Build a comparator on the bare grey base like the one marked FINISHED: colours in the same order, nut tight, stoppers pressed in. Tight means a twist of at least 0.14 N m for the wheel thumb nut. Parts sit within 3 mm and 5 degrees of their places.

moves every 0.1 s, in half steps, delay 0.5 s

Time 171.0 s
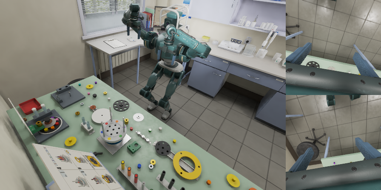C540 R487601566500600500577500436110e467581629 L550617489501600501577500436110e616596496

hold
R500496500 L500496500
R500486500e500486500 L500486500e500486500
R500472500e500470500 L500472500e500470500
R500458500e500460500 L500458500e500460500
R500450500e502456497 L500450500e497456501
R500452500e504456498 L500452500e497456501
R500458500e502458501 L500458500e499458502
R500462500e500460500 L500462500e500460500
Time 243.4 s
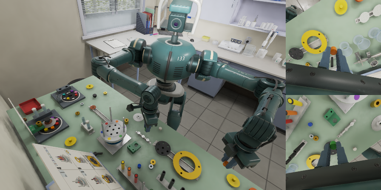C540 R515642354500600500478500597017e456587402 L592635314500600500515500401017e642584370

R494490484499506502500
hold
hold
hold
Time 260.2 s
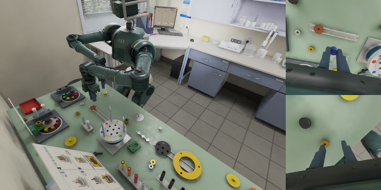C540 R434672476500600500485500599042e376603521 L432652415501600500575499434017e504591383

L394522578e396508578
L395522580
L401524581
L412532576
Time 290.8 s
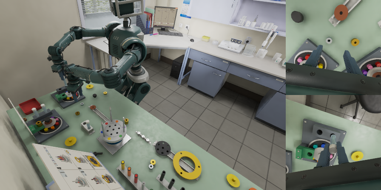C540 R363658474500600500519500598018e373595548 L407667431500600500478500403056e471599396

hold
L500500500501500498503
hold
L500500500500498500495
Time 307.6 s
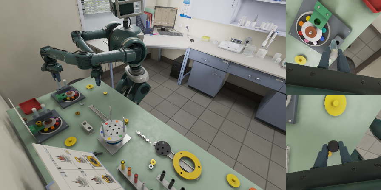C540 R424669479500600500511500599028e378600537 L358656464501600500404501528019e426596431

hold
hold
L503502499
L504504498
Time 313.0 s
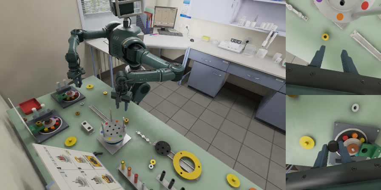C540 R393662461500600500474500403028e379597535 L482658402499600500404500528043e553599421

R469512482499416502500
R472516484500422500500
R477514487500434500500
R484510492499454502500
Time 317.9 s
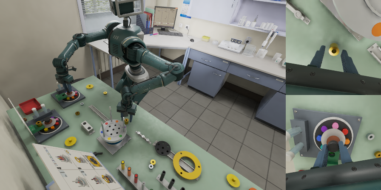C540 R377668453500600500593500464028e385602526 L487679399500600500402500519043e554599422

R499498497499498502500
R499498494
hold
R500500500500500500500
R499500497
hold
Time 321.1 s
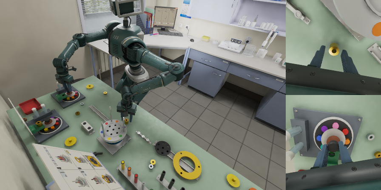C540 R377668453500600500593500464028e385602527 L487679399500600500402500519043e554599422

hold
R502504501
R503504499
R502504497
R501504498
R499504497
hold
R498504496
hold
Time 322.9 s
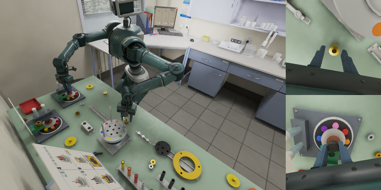C540 R377668453500600499593500464028e385602527 L487679399500600500402500519043e554599422

R503504507
hold
R504504505
R503504502500500500500
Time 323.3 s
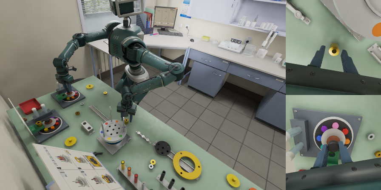C540 R377668453499600499593500463028e385602527 L487679399500600500402500519043e554599422

R503504499499500502500
R501506498498500503500
R501504498
R499500497
R498498499
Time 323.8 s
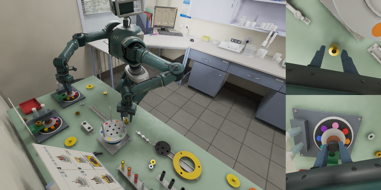C540 R377668453499600498593500463028e384602528 L487679399500600500402500519043e554599422

R498500499
hold
R498502499
R498504499500502500500
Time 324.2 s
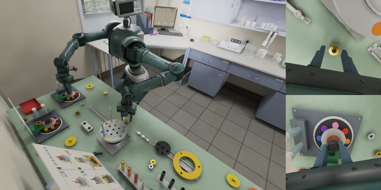C540 R377668453498600497593500463028e384602528 L487679399500600500402500519043e554599422

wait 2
R501504498
R502504497
hold
R503504495
R504504493
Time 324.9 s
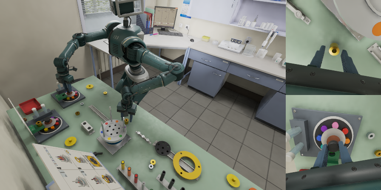C540 R377668453498600497593500462028e384602528 L487679399500600500402500519043e554599422

R505502492
R505502492499500502500
R503504495
R502502497496500502500
R503502499
R502498501
R501496503
hold
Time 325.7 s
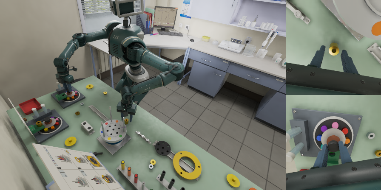C540 R377668453498600497593500462028e384602528 L487679399500600500402500519043e554599422

R501498503500500500500
R501500503
R501504503
R501506503
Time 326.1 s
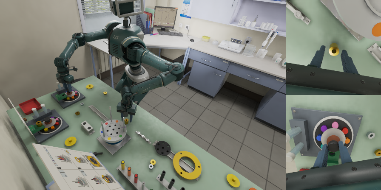C540 R377668453498600496593501462028e383602529 L487679399500600500402500519043e554599422

R499508502
hold
R500506500
hold
R498504499
hold
R497504498500502500500
R494504498
hold
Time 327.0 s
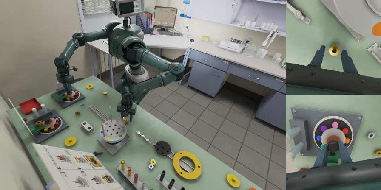C540 R377668453498600495593500462028e383602529 L487679399500600500402500519043e554599422

R491502496
hold
R494504498
R496502499
R497502501
R499504502
R501504503
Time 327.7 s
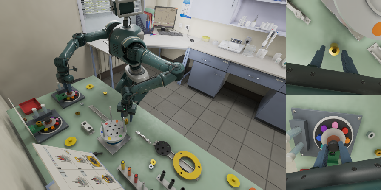C540 R377668453498600496592500462028e384602529 L487679399500600500402500519043e554599422

hold
hold
hold
hold
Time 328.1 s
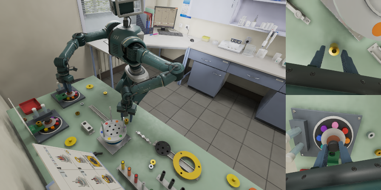C540 R377668453498600496592500462028e383602529 L487679399500600500402500519043e554599422

R499504502
R498504503
R498504506
R496504507
R495504508
R495502508
R496500507
R495496504
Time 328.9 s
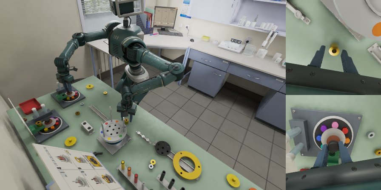C540 R377668453498600495592500461028e383602529 L487679399500600500402500519043e554599422

R496498502503502499500
R496500502
R496502502
R496504502
R496506502
hold
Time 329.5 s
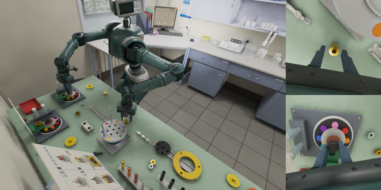C540 R377668453498600495592500462028e383602530 L487679399500600500402500519043e554599422

R497506501
hold
R499504502
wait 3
R499504504
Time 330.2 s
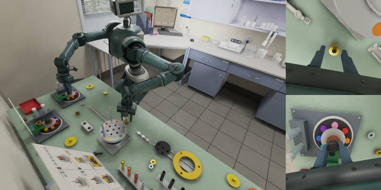C540 R377668453498600495592500461028e383602529 L487679399500600500402500519043e554599422

R500504507
R503504507
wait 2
R502504504
R502506501
R500504500
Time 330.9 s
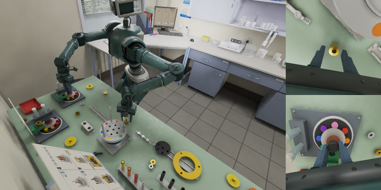C540 R377668453498600495592500461028e383602529 L487679399500600500402500519043e554599422

R499504497
hold
hold
hold
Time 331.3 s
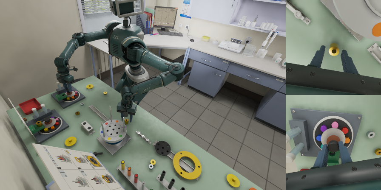C540 R377668453498600495592500461028e383602530 L487679399500600500402500519043e554599422

hold
R500504500
R501504498
hold
R506502499
hold
R509504497
hold
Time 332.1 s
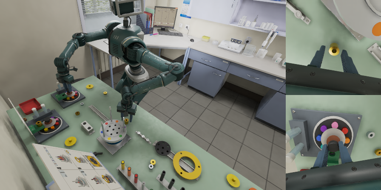C540 R377668453498600496592500461028e383602529 L487679399500600500402500519043e554599422

R512504496
R512500496
R509498497
R508496498
R506498499
R506500499500500500500
R504502498
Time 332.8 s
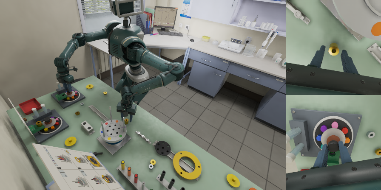C540 R377668453498600496592500460028e383602529 L487679399500600500402500519043e554599422

R504504498
R504506498
hold
R503504499500502500500
hold
R500504500
hold
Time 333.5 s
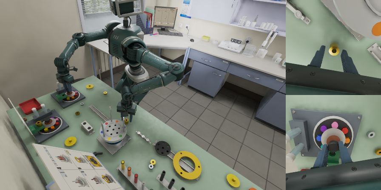C540 R377668453498600496592500460028e383602529 L487679399500600500402500519043e554599422

R503504499
R502504497
hold
R503502495
R503502492
R502502489
hold
R503504492
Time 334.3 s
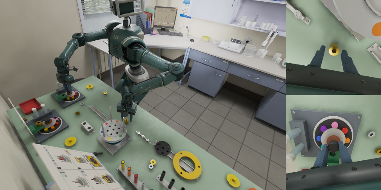C540 R377668453498600496591500459028e383602529 L487679399500600500402500519043e554599422

R502502497
R501502498
R502502501
R501502503
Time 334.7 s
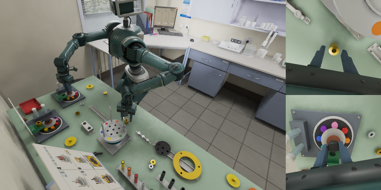C540 R377668453498600497591500459028e384602528 L487679399500600500402500519043e554599422

R501504503
hold
hold
hold
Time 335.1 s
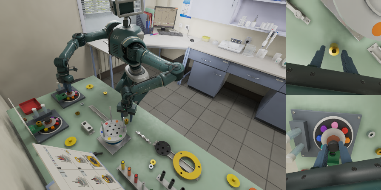C540 R377668453498600496591500459028e384602529 L487679399500600500402500519043e554599422

R499504502
R499504502500502500500
R498504499
R496504499
hold
R492504497
R491502496
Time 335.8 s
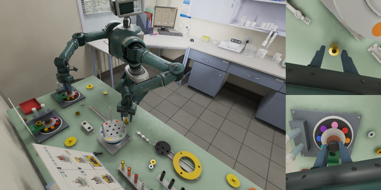C540 R377668453498600495591500459028e383602529 L487679399500600500402500519043e554599422

R489504495
R489502498
R491502499
R494504501
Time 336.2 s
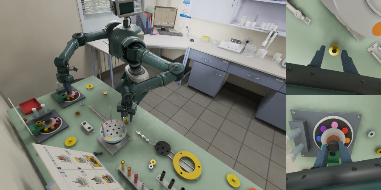C540 R377668453498600495591500459028e383602529 L487679399500600500402500519043e554599422

R496504502
R499502504
hold
hold
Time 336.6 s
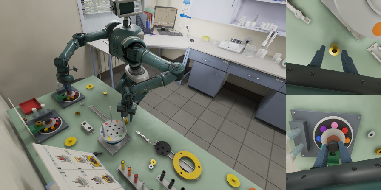C540 R377668453498600496591500459028e384602528 L487679399500600500402500519043e554599422

hold
R501504503503500499500 L500502500
R501506506506496499500 L500506500
R501508506507494497500 L499510502
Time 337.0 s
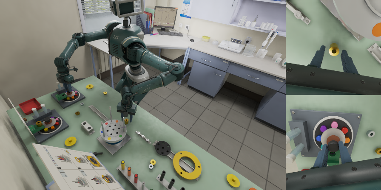C540 R377668453498600495591500459028e383602529 L487679399500600500402500519043e554599422

R501508506509494497500 L499512502
R500500500500500500500 L500498500500500500476
hold
hold
hold
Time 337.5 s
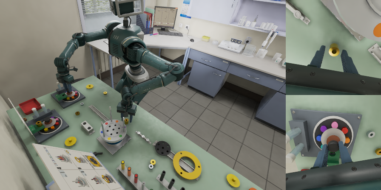C540 R377668453498600496592500460028e383602529 L487680399500600500402500519043e554599422

hold
hold
L500502500500500500492
hold
